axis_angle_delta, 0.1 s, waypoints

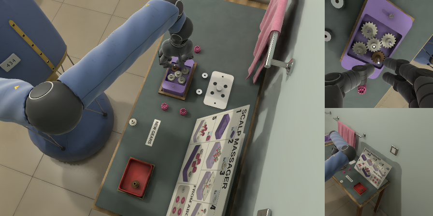R 641 291 98, -15 8 -99, -81 -58 7, 15, tips 0 -19 177, 15 18 178, -15 18 178. Camera 942 -239 1114, -23 30 -93, 87 48 -5

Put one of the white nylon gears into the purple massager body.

position: 0.0 0.0 -0.9; rotation: -0.18 -0.25 -0.95 0.3; thumb: 0.0 0.0 0.0; index: 0.0 0.0 0.0; middle: 0.0 0.0 0.0
